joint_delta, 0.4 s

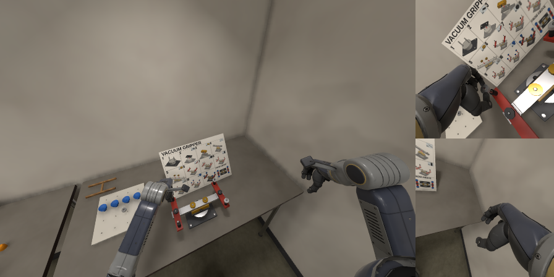R joints 82 51 -54 123 42 -105 27, 393 -392 366, 0 0 -100, 92 -39 0, 44, tips 15 18 124, 24 76 125, 6 76 125, -10 40 66, -22 39 59. L joints 24 13 -40 100 -5 -75 22, 502 151 162, 0 0 -100, -100 -9 0, 9, tips 18 -30 107, 18 -63 108, 6 -45 63, -10 -43 56, -22 -42 51. Torso joints 777. Base. Camera 120 -8 802, 79 -5 -61, -7 -100 0

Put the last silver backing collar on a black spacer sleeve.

R500500500500500500500501t500500500i500500500m500501500r500500500l500500500 L502495500493499511495491t500497498i501505498m500500500r500501500l501501501
